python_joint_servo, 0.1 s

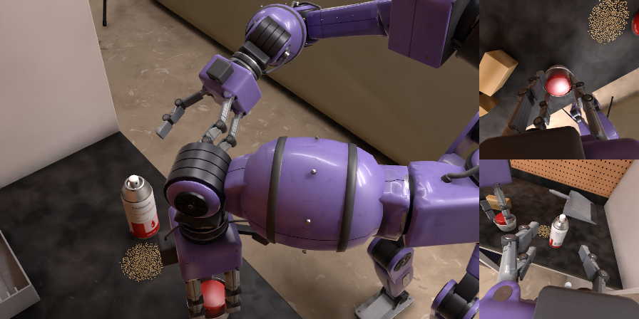R joints 21 64 23 134 -137 59 -148, 599 -327 998, 90 12 -42, 14 -99 0, 90. L joints 126 24 -83 47 -82 88 -153, 713 -105 921, 0 0 -100, -40 -92 0, 48. Torso joints 355. Camera 913 210 1577, -45 -54 -71, -77 64 0
right.servo_j([0.361, 1.110, 0.409, 2.344, -2.396, 1.022, -2.586])
right.gripper.move(0.090)
left.servo_j([2.201, 0.413, -1.447, 0.821, -1.432, 1.535, -2.675])
left.gripper.move(0.048)
torso.move(0.355)

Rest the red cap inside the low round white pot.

left.gripper.move(0.064)
